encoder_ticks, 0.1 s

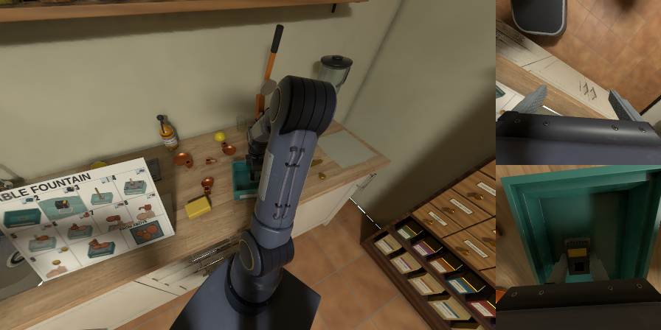R joints 28 8 -21 113 -15 45 -82, 274 -477 39, 0 0 -100, -67 74 0, 36. L joints 16 6 0 89 -20 80 -14, 392 398 213, 0 0 -100, 0 100 0, 110. Torso joints 537. Base. Head -54 48. Camera 18 -64 639, 39 -54 -74, -81 -59 0
2364,2142,1805,3336,1882,2556,1118,36,2232,2113,2049,3060,1826,2960,1893,110,537,0,0,2048,1434,2594

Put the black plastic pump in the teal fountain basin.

2365,2144,1805,3334,1884,2560,1116,51,2232,2113,2049,3060,1826,2960,1893,110,536,0,0,2048,1434,2594
